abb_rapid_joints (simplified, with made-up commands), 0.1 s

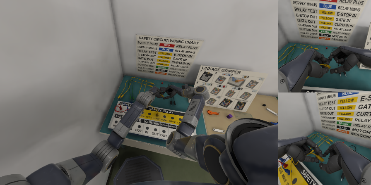R joints 10 21 33 84 42 -92 -20, 498 -275 123, 2 68 -73, 100 -4 -1, 12, tips 15 28 125, 15 66 126, 7 43 70, -10 39 64, -22 39 58. L joints -41 32 -6 68 0 -47 60, 497 -249 129, -3 -65 -76, -100 5 0, 0, tips 15 -40 124, 26 -58 126, 6 -50 124, -10 -43 56, -22 -42 51. Torso joints 702. Base. Head -11 52. Camera 108 -16 707, 61 -12 -78, -19 -98 0
T_ROB_R: MoveAbsJ [10.3,20.9,33.4,84.2,42.1,-92.2,-19.9], v10, fine, tool0;
T_ROB_R: g_MoveTo 11.9;
T_ROB_R: Set_thumb [15.3,27.9,124.7];
T_ROB_R: Set_index [15.4,66.1,125.8];
T_ROB_R: Set_middle [6.7,43.4,70.0];
T_ROB_R: Set_ring [-10.0,39.4,63.9];
T_ROB_R: Set_little [-21.8,38.7,58.2];
T_ROB_L: MoveAbsJ [-41.2,31.9,-6.0,67.7,-0.4,-46.6,59.5], v10, fine, tool0;
T_ROB_L: g_MoveTo 0.0;
T_ROB_L: Set_thumb [14.7,-39.5,124.1];
T_ROB_L: Set_index [25.9,-58.1,126.2];
T_ROB_L: Set_middle [6.4,-49.9,124.0];
T_ROB_L: Set_ring [-9.9,-42.6,55.9];
T_ROB_L: Set_little [-21.8,-41.5,50.7];
Set_torso [701.9];
Set_base [0.0,0.0,0.0];
Set_head [-11.0,51.5];

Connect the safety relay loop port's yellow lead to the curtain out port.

T_ROB_R: MoveAbsJ [12.2,22.9,33.5,84.2,41.5,-94.8,-19.8], v100, fine, tool0;
T_ROB_R: g_MoveTo 11.6;
T_ROB_R: Set_thumb [15.3,28.0,124.7];
T_ROB_R: Set_middle [6.7,43.5,71.4];
T_ROB_R: Set_ring [-9.9,39.4,65.6];
T_ROB_R: Set_little [-21.1,39.1,59.7];
T_ROB_L: MoveAbsJ [-40.1,31.5,-7.0,69.8,1.2,-48.4,55.5], v100, fine, tool0;
T_ROB_L: Set_thumb [16.6,-56.0,118.1];
T_ROB_L: Set_index [22.4,-46.6,122.1];
T_ROB_L: Set_middle [6.0,-45.5,121.8];
T_ROB_L: Set_ring [-10.0,-43.4,55.7];
T_ROB_L: Set_little [-21.3,-41.1,51.2];
Set_base [0.1,0.1,0.0];
Set_head [-10.9,51.5];
